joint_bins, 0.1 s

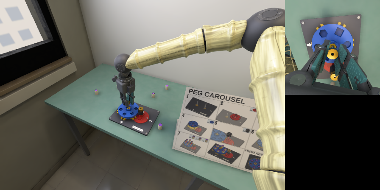R joints 115 21 63 105 110 68 -144, 682 47 100, 0 0 -100, 62 -78 0, 22. Torso joints 575. Base. Head -3 41. Camera 135 -5 612, 76 -4 -65, -5 -100 0

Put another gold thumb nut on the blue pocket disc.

128 128 128 128 128 128 128 31 128 128 128 128 128 128
